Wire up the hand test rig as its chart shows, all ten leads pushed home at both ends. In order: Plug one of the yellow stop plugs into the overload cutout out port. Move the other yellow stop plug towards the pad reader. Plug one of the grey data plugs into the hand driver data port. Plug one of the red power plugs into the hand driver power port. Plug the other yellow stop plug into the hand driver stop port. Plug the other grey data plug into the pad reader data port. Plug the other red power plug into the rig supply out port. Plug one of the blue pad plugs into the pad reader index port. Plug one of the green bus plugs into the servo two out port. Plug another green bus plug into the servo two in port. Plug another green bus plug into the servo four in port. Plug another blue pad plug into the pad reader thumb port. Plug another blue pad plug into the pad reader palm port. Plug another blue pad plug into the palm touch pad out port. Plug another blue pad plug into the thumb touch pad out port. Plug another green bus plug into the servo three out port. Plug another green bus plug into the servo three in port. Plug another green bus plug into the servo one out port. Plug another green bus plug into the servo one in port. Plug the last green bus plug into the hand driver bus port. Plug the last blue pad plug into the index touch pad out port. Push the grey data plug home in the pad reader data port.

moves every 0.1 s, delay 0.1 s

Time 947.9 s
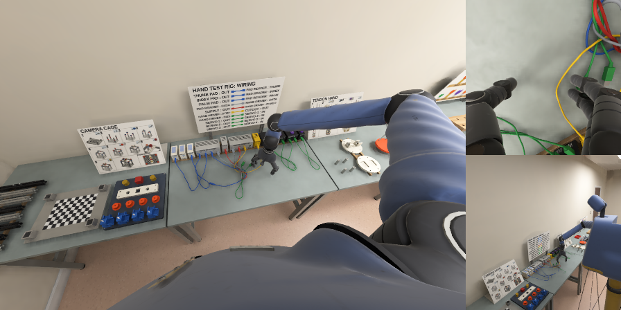C553 R553713387500600500416500555100t500438677i515560678m485561678e644579356 E488552

R498498499t500503500i500498500m500498500
R497496500t500508500i500494500m500494500
R497494501i500493500m500492500
R497492501t500510500i500488500m500492501
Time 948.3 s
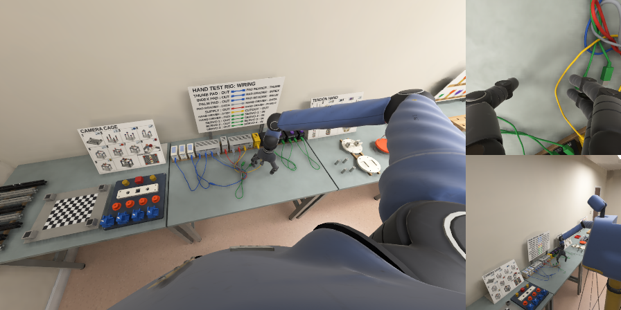C553 R552713388500600500416500555092t500443677i515557678m485557678e644579356 E488552

R496490501i500488496m500488496
R495489502t500506500i500488491m500488492
R493490503t500509491i500487483m500488487
R491491503t500511485i500489486m500488486
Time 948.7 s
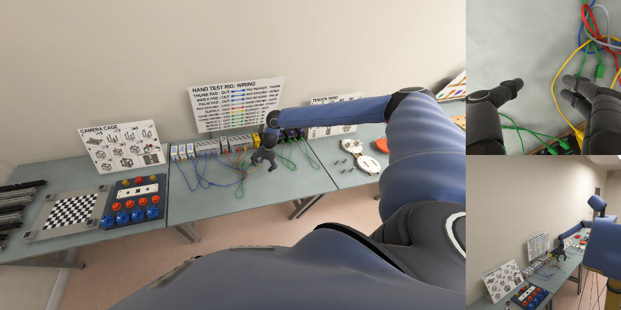C553 R550709389500600500416500555068t500451677i515541671m485542672e643578357 E488552

R487492505500502500500t500512484i500490492m500489490
R482493507500504500500t500510490i500490498m500490495e485498511
R476495509500505500500i500494500
R471496510500506500500t500504499i500495500m500495500
